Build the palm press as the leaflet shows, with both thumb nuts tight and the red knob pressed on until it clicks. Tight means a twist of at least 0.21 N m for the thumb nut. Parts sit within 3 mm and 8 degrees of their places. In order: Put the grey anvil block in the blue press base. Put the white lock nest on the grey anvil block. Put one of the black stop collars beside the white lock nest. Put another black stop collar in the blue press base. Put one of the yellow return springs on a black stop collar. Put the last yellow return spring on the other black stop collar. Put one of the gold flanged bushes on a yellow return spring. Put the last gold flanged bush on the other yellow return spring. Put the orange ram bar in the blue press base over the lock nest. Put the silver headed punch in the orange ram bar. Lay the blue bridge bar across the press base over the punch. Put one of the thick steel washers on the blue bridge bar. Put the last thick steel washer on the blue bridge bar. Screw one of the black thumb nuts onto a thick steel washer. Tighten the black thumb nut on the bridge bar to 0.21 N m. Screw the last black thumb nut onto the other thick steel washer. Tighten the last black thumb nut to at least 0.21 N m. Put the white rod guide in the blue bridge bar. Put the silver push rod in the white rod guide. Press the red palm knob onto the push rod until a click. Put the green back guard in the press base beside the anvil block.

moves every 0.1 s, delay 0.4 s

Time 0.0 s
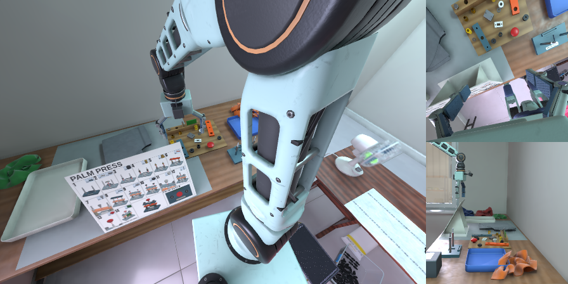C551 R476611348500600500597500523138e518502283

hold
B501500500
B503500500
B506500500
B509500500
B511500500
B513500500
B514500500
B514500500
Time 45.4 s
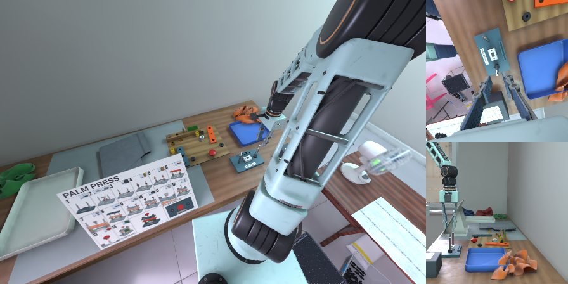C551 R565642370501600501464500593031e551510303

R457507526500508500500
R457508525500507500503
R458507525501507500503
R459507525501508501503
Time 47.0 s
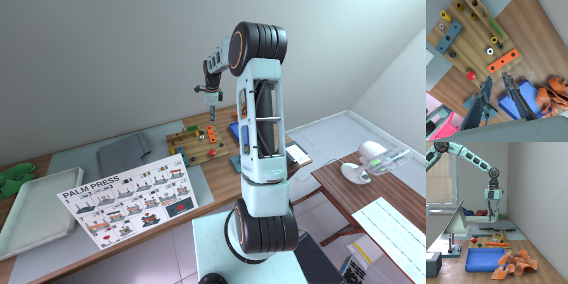C551 R502640408501600499508501600030e523530332

R490530506501503500500
R493529503
R497526502
R499524500
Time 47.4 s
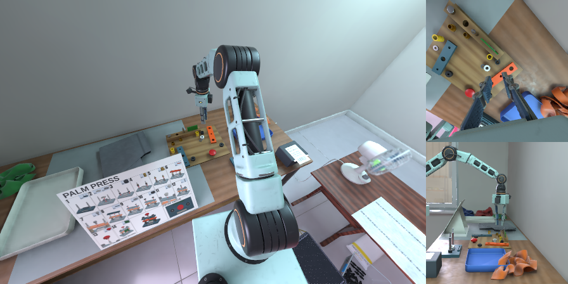C551 R489648416500600499517500599030e515541340

R500520500
R500516499
R500509500
hold
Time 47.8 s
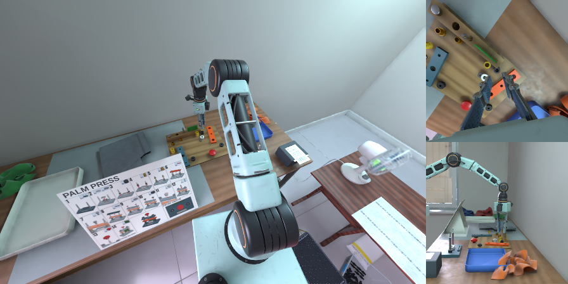C551 R485660418501600500521500598030e512549344

hold
hold
hold
R500503501
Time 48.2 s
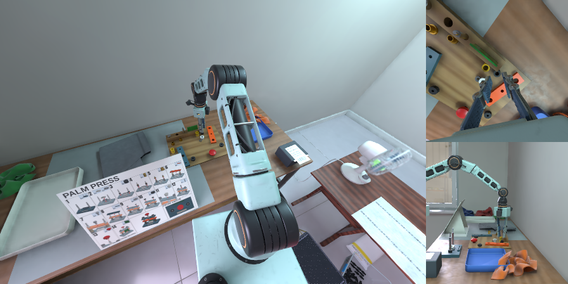C551 R485669418500600500520500598030e512553345

R500507501
R500510500
R500511500
R500511500
R500512501
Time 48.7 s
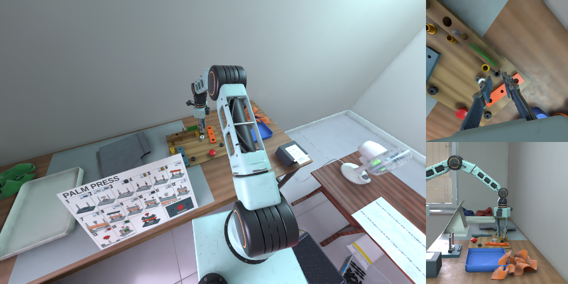C551 R485670418500600500520500598030e512553346

R500510501
R500507500
R500504500
hold
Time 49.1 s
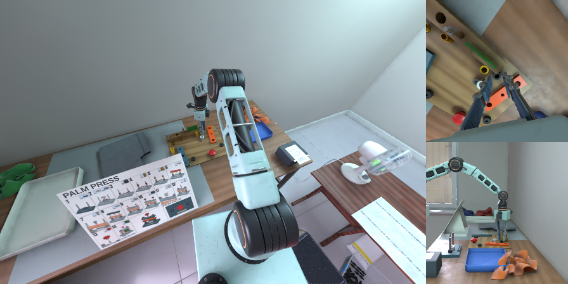C551 R485674418500600500520500598030e511556347

hold
hold
R500500500500500500470
hold
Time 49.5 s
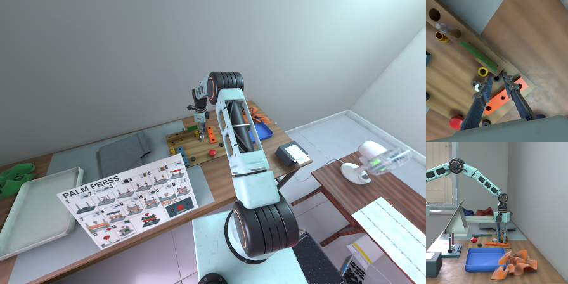C551 R485677418500600500520500598030e511558347

hold
hold
hold
hold
R501499499
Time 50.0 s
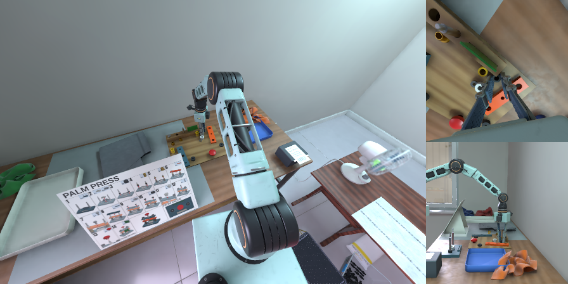C551 R485677418500600500520500598021e511558347

R502497499
R502492500
R501488500
R500481500
R500476500
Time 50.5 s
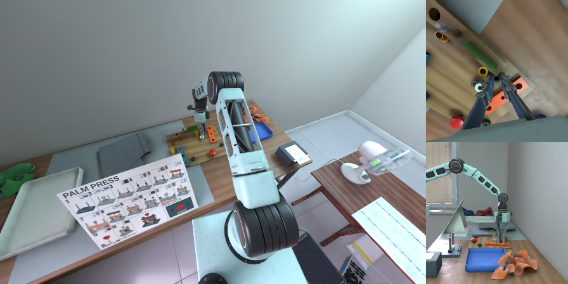C551 R485677418500600500520500598020e511558347

R500471500499500500500
R501469500
R502466497499498500500
R505465493500495500500
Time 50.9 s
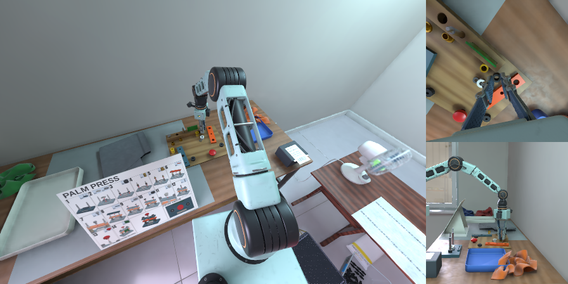C551 R486671418500600501520499598020e512554346

R510465488500493500500
R517470481499493500500
R523475476499492500500
R527481472499491500500
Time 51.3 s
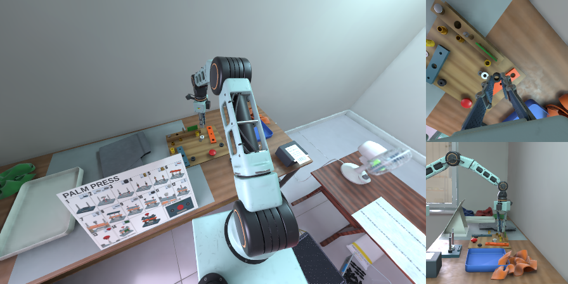C551 R486657417500600500518500598020e514547343

R530486468499491500500
R531490466499491500500
R532492466499490500500
R532493466499490499500
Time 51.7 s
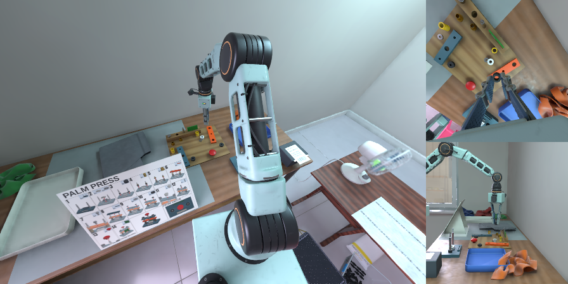C551 R494644409500600501507499600020e520533335

R532493466499490499500
R532493466499490500500
R531493467499490500500
R530493469499490500500
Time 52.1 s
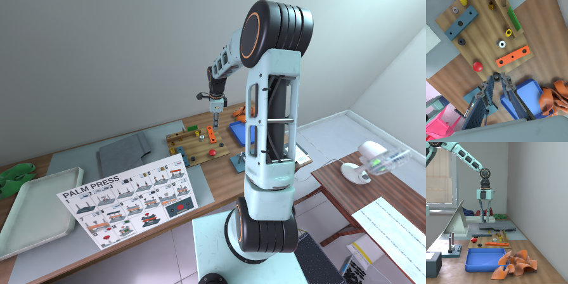C551 R508640394500600501492499600020e529521324

R529493469499491499500
R527494470499492500500
R526495471499492500500
R525496473499493500500
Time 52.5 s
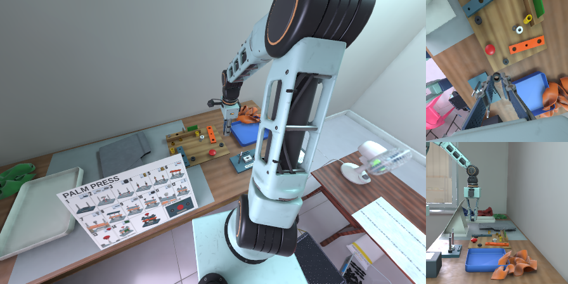C551 R521637380500600500477500597020e535512311

R524500475500494499500
R521506479500495499500
R513515487
R506521494
